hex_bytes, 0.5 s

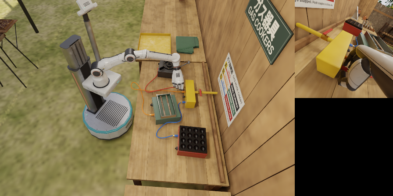R 308 1363 1156, 24 97 -2, -7 0 -100, 9, tips 24 44 155, 25 88 156, 9 62 105, -14 57 93, -31 56 84. Base. Camera 2212, -2 80 60, 100 2 0

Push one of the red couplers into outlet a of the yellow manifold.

800800800800800800F808088188018197A0801800800800800800800800800800800800800
